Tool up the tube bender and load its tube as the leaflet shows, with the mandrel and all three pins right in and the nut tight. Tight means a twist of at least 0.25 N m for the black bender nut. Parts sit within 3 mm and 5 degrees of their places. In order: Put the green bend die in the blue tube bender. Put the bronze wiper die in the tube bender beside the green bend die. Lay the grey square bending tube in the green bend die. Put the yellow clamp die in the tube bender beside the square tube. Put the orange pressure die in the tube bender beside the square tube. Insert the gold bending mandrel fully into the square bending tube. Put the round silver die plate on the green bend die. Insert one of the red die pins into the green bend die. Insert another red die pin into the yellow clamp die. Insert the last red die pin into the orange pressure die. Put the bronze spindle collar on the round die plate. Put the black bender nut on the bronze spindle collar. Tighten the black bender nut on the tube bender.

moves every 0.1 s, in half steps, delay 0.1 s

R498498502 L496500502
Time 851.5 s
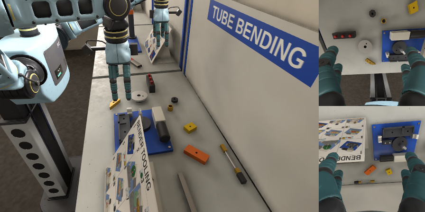C538 R476576379500600500487500599112t519434631i519566631m481566631r481434631e410523340 L506575478500600500514500401111t519566631i519434631m481434631r481566631e442553508

R496494502 L496494502
R496480502e504482502 L496480502e500482496
R496460502e502464502 L496460502e501464494
R498442502e504448502 L496442502e501446492
R498432502e504440504 L496434502e499438490
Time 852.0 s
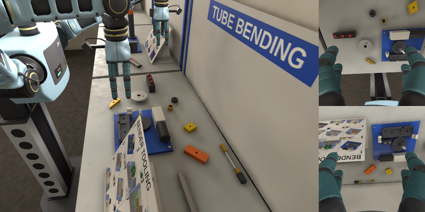C538 R476574379500600500487500599112t519434631i519566631m481566631r481434631e409522340 L506574478500600500514500401111t519566631i519434631m481434631r481566631e442550507

R498434502e504440504 L496434502e499438492
R498442502e504442502 L498442502e500442496
R498458502e504448498 L498458502e501454506
hold
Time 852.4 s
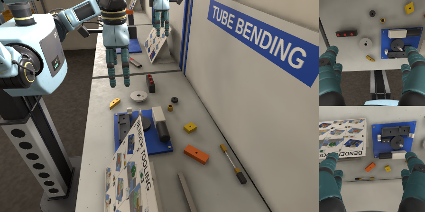C538 R476564379500600500487500599112t519434631i519566631m481566631r481434631e409513340 L505563478500600500514500401111t519566631i519434631m481434631r481566631e442541507

hold
hold
hold
hold
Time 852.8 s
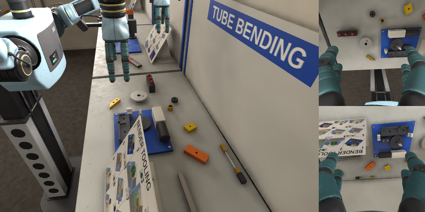C538 R476561379500600500487500599112t519434631i519566631m481566631r481434631e410508340 L506560478500600500514500401111t519566631i519434631m481434631r481566631e442537508

B500496504
B500489511
B500479521
B500470530
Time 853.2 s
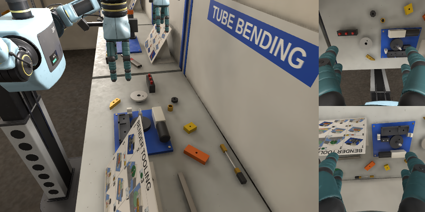C538 R477560380500600500485500599112t519434631i519566631m481566631r481434631e411508339 L505560479500600500516500401111t519566631i519434631m481434631r481566631e442537507

R499500492 B501461538
B501454545
B501447552
B502442557
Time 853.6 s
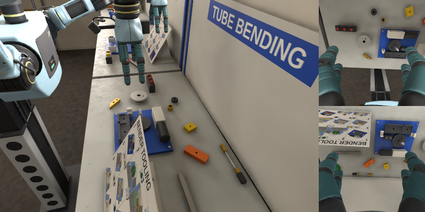C538 R486561375500600500474500596112t519434631i519566631m481566631r481434631e423508329 L502560477500600500527500404111t519566631i519434631m481434631r481566631e437537499

B503438561
B503436563
B502435564
B502436564
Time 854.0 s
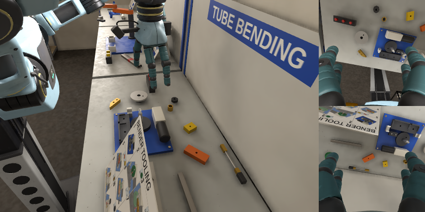C538 R500561371500600500457500590112t519434631i519566631m481566631r481434631e446508315 L498560475500600500543500410111t519566631i519434631m481434631r481566631e430537485

B503437563
B503440559
B502444555
B501451549
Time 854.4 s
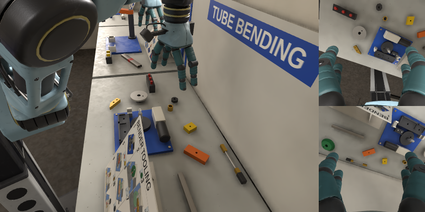C538 R514561370500600500442500582112t519434631i519566631m481566631r481434631e471508306 L495560472500600500558500418111t519566631i519434631m481434631r481566631e426537470

B501457542
B500465534
B500473526
B500483517
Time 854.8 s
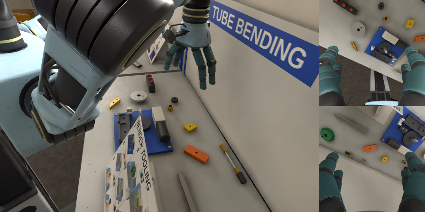C538 R524561370500600500433500574112t519434631i519566631m481566631r481434631e490508301 L493560469500600500567500426111t519566631i519434631m481434631r481566631e424537459

B500492508
hold
hold
hold
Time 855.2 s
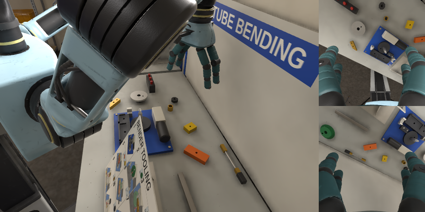C538 R526561371500600500432500573112t519434631i519566631m481566631r481434631e495508301 L493560469500600500568500427111t519566631i519434631m481434631r481566631e424537456

hold
hold
hold
hold
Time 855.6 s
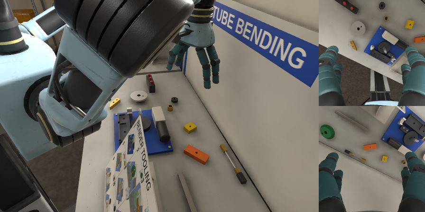C538 R526561371500600500432500573112t519434631i519566631m481566631r481434631e495508300 L493560469500600500568500427111t519566631i519434631m481434631r481566631e424537456

hold
R501510493500496500500e516514493
R511524481500492500500e530530481
R531552461500482500500e540550463
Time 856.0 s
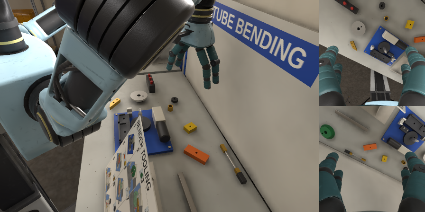C538 R526561371500600500431500572112t519434631i519566631m481566631r481434631e495509300 L492560469500600500568500427111t519566631i519434631m481434631r481566631e424537456

R547578442500474500500t500502500i500499500m500499500r500501500e542564451
R559600427500466500500t500507502i500490503m500490503r500510503
R566614417500460500500t500502500i500498500m500498500r500502500
R570622412500458497500t500508502i500487503m500487503r500513503
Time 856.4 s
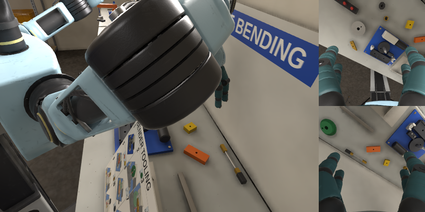C538 R533573362499600500422499562107t519438632i519562632m481562632r481439632e501518293 L493560469500600500568500427111t519566631i519434631m481434631r481566631e424537456

R572626409500456497500t500501499i500500499m500500499r500500499
R572628409500456497500t500506501i500491502m500491502r500509502
R572628409498456499500t500498499i500504498m500504498r500496498
R571628408497456497500t500507501i500490501m500490501r500510501
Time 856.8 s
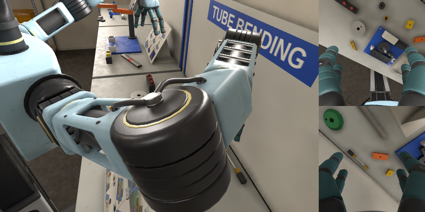C538 R545592348499600501410499543097t519443632i519556633m481556633r481444633e505533283 L493560469500600500568500427111t519566631i519434631m481434631r481566631e424537456

R571628408497456497500t500500499i500502498m500502498r500498498
R571628408497456497500t500505501i500493501m500493501r500507501
R572628406498456496500t500500499i500502498m500502498r500498498
R573626405498456496500t500502500i500497500m500497500r500503500
